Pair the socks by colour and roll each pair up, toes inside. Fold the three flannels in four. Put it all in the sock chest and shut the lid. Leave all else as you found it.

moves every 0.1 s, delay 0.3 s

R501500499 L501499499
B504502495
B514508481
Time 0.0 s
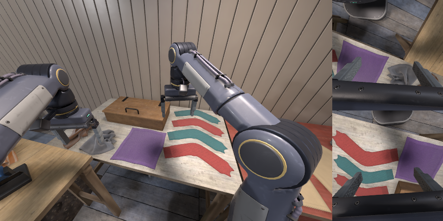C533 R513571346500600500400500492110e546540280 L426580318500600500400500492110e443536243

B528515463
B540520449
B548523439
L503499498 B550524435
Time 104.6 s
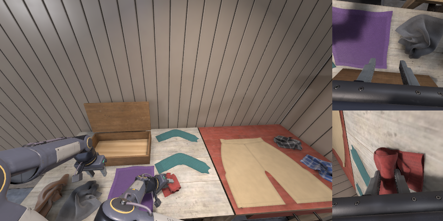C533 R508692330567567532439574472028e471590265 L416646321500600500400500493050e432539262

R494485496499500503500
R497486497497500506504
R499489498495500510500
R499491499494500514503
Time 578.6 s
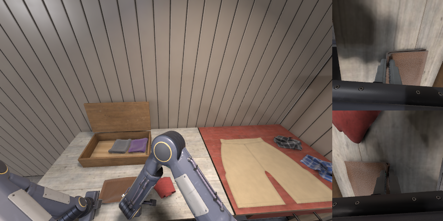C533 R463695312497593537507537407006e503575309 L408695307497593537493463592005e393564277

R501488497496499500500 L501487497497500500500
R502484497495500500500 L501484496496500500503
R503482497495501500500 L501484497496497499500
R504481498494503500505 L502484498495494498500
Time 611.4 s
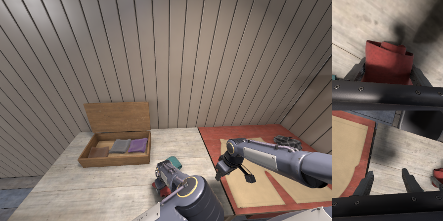C533 R572650321500600500409500459059e579542261 L498697326500600500415500447083e519583275

L499500499500500500490
L499499499500500500490
L499499500500501500494
hold
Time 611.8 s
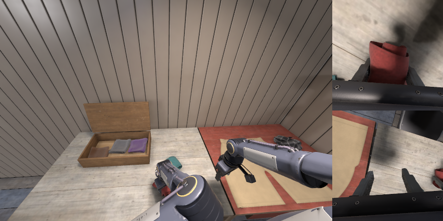C533 R572650321500600500409500459059e579542261 L498697326500600500415500448063e519583275

L499500499
hold
hold
hold
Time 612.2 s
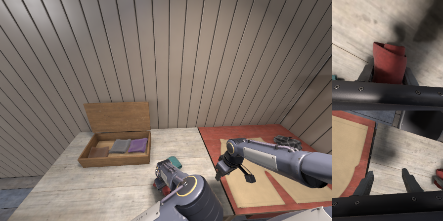C533 R572650321500600500409500459059e579542261 L498697326500600500414500448048e518583275

L499499499500500499490
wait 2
L500500499
hold
L500500499500500500497
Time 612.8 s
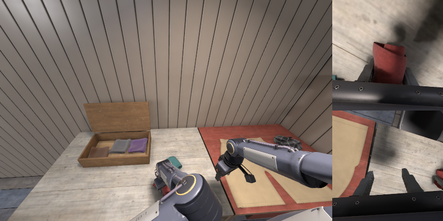C533 R572650321500600500409500459059e579542261 L498697326500600500414500448048e518583275

hold
hold
L499499499501500500493
hold
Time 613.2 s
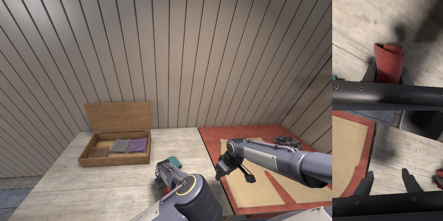C533 R572650321500600500409500459059e579542261 L498697326500600500414500448037e518583275

L499500499500500500500
L499500500500500500493
hold
hold
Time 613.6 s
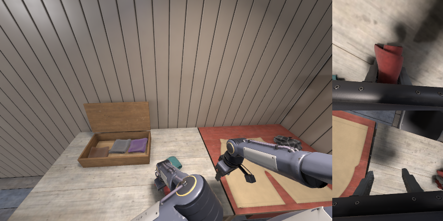C533 R572650321500600500409500459059e579542261 L498697326500600501414501448031e518583275

hold
L499500499
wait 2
L499498499500500500497
L499495499500500500496
L499490499
L499486500499499500500
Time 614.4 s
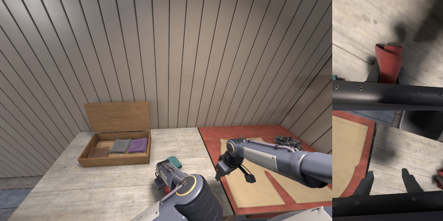C533 R572650321500600500409500459059e579542261 L498697326500600501414500448026e518583275

L498483500
L497482501500499500496e499493492
L495478502500499500500
L492475503500499500500
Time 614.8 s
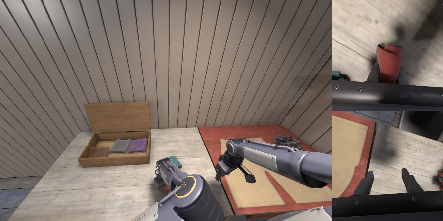C533 R572650321500600500409500459059e579542261 L498693327500600500415500448025e517581274

L489473505500498500500
L487472506
L485471507500499500500e493488497
L483471508500498500500
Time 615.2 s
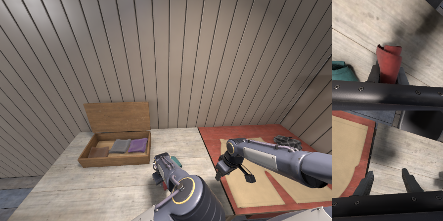C533 R572650321500600500409500459059e579542261 L495683328500600500416500446024e516576271

L483475508500498501500
L483478508500497500500
L482480509500496500500
L480482509500495500500
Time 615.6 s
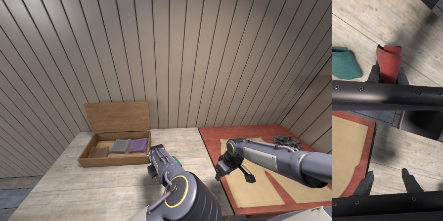C533 R572650321500600500409500459059e579542261 L489672331500600500417500444024e512570270

L479483510500494500500
L478483511500494500500
L478486511500495500500e493499511
L480489510500496500500
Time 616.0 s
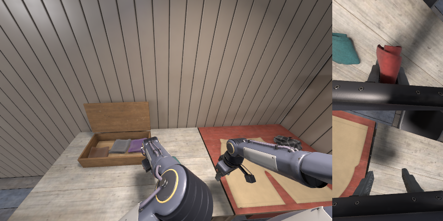C533 R572650321500600500409500459059e579542261 L482664335500600500421500439024e508566272

L485493507500497500500
L489495505
L493497502501499501500
hold
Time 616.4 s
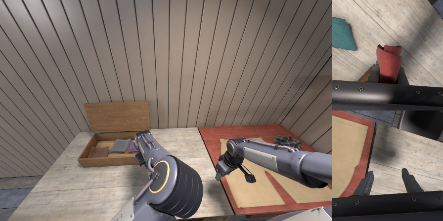C533 R572650321500600500409500459059e579542261 L473658340500600499425500434023e504565277

L499499499500499500500
hold
hold
hold
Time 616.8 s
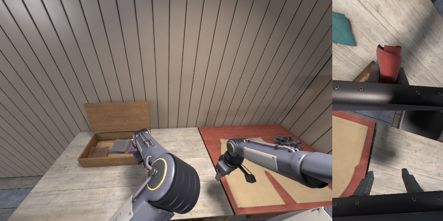C533 R572650321500600500409500459059e579542261 L471657341500600500426500433023e503564278

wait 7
L495499503500497500500
L489499509500493500500
L482500516500488500500
L477500520500484500500
L476499522501482500500
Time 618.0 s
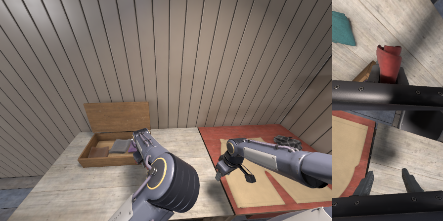C533 R572650321500600500409500459059e579542261 L471657342500600500427500431023e503565279

L477499522501482500500e492512525
L479499523501483500500e492514525
L481500523500483500500
L483500523500483500500
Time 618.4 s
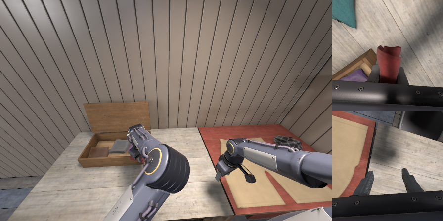C533 R572650321500600500409500459059e579542261 L462657350500600500444500417023e499568288

L485501523501483500500
L485505526501484500500
L486510528500485500500
L487515527500485500500e487524526
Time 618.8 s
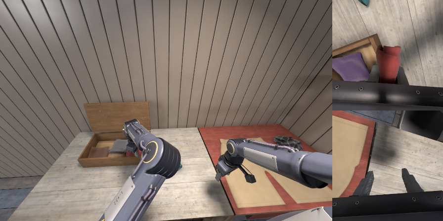C533 R572650321500600500409500459059e579542261 L454657360500600499466499406023e495573299

L489517524501485500500e489524522
L492519518501486500500e491521517
L496520511501489499500e494517512
L498521505501493500500
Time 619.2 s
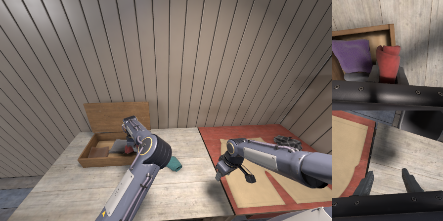C533 R572650321500600500409500459059e580542260 L449661372500600499488499401023e490581309

L499524502
L500526501500498500500
L499526500
L499524500
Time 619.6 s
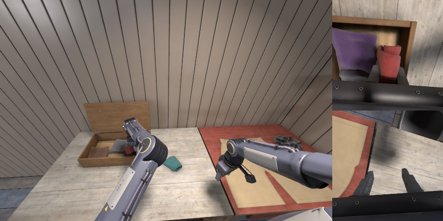C533 R572650321500600500409500459059e579541260 L447670378500600500505500400023e487589314

L500521499501499500500e501514505
L499518499e501513504
L499516499e499510504
L499515499e498509504
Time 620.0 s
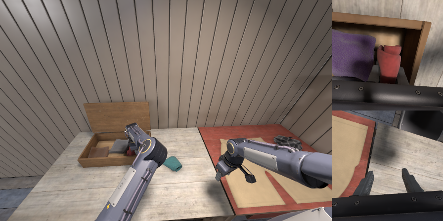C533 R572650321500600500409500459059e579541260 L447681378500600500506500400023e487594317

L500513499e499508503
L500510499e499508503
L499508499
L499505498
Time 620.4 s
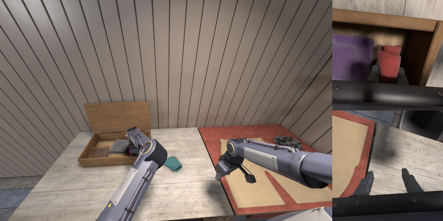C533 R572650321500600500409500459059e579542260 L447689378500600500507500400023e487599318

L499503498
L500501499
hold
hold
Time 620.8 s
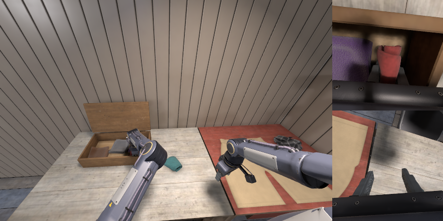C533 R572650321500600500409500459059e579541260 L447693378500600500507500400023e487601319

hold
L499499499500500499503
L499499499500500499511
L499500499500499500500
L499500499500499500516
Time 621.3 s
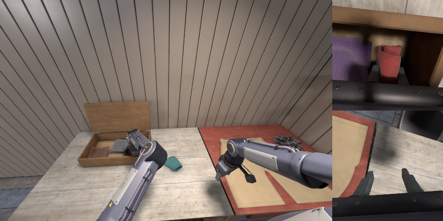C533 R572650321500600500409500459059e579541260 L447693378500600500507500400023e487601319

hold
L499499499499500500507
hold
L499498499
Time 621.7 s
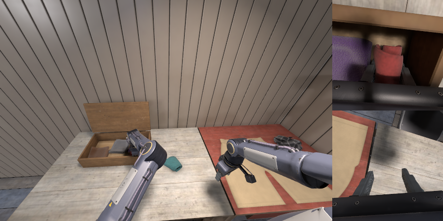C533 R572650321500600500409500459059e579541260 L447693378500600500508500400042e486601319

L499496500
L499493500501500500506
L499492501
L499492501500500500509
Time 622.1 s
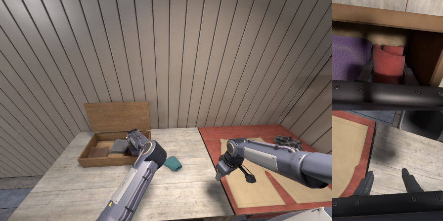C533 R572650321500600500409500459059e579541260 L447693378500600499508499400049e486601319

L499494503
L499495504500500500509
L499494504
L499493504500500500507
